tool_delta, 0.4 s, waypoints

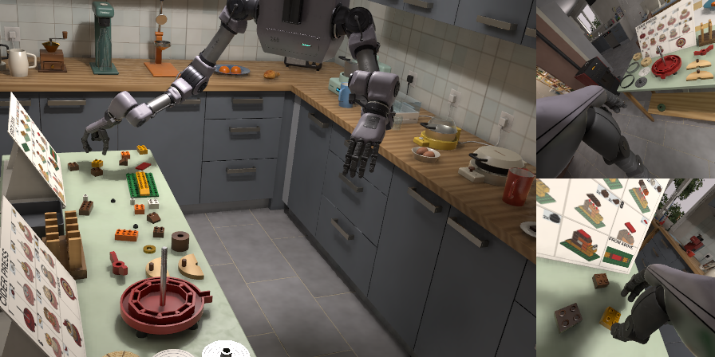R -561 825 1997, 0 100 0, -97 0 23, 48, tips 15 16 124, 23 78 125, 5 78 125, -11 40 66, -27 37 59. L 293 551 1409, 0 100 0, 42 0 91, 96, tips 15 12 123, 26 -105 124, 5 -106 125, -16 -106 122, -40 -102 103. Base. Camera 1730, 4 40 92, 99 -10 0

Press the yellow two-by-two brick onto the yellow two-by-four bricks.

R501498528500500499490t500505500i500497499m500498499r500500500l500501499 B500500500
